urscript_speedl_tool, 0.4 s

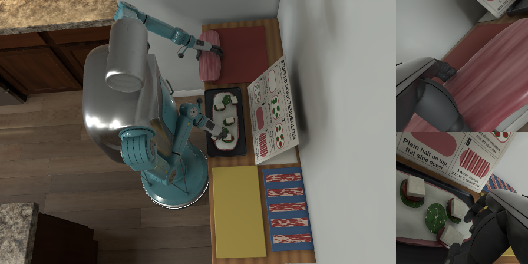R -55 1453 587, 0 100 0, 88 0 -47, 27, tips 16 18 107, 16 76 108, 7 44 74. L -74 1505 1064, 28 96 -3, -96 28 5, 96, tips 16 21 118, 22 -111 121, 2 -106 122. Base. Camera 2367, -9 92 38, 100 9 0

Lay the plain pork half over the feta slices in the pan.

speedl(in_tool([-0.001, 0.001, 0.009, -0.08, 0.08, 0.45]), a=5) # right
rq_move(179) # right
set_thumb([0.002, -0.003, 0.000]) # right
set_index([0.000, 0.005, 0.000]) # right
set_middle([0.000, 0.000, 0.000]) # right
speedl(in_tool([0.000, 0.000, 0.000, 0.00, 0.00, 0.00]), a=5) # left
rq_move(0) # left
set_thumb([0.000, 0.000, 0.000]) # left
set_index([0.000, 0.000, 0.000]) # left
set_middle([0.000, 0.000, 0.000]) # left
set_base([0.000, 0.000, 0.000])
